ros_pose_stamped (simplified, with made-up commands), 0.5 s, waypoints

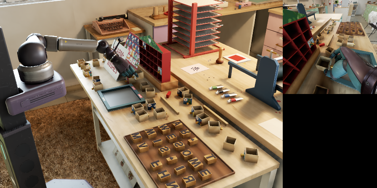R 606 2 92, 60 -19 -78, -30 -95 1, 24, tips 15 19 124, 16 73 125, 6 45 63, -10 42 57, -22 41 51. Base. Camera -339 -1151 788, 57 66 -49, 75 -66 -3
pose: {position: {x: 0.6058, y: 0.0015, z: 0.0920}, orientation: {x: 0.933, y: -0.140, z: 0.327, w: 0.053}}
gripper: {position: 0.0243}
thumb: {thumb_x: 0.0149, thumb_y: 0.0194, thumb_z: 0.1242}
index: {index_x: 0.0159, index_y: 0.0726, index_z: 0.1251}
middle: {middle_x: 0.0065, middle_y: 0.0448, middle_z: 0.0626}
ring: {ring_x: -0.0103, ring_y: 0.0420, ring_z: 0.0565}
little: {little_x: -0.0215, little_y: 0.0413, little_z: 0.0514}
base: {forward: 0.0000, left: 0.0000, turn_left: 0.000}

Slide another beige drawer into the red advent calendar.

pose: {position: {x: 0.6522, y: -0.0383, z: 0.0857}, orientation: {x: 0.932, y: -0.142, z: 0.331, w: 0.053}}
gripper: {position: 0.0091}
thumb: {thumb_x: 0.0170, thumb_y: 0.0392, thumb_z: 0.1200}
index: {index_x: 0.0180, index_y: 0.0529, index_z: 0.1200}
middle: {middle_x: 0.0065, middle_y: 0.0448, middle_z: 0.0625}
ring: {ring_x: -0.0097, ring_y: 0.0415, ring_z: 0.0570}
little: {little_x: -0.0211, little_y: 0.0413, little_z: 0.0513}
base: {forward: -0.0002, left: -0.0003, turn_left: 0.000}
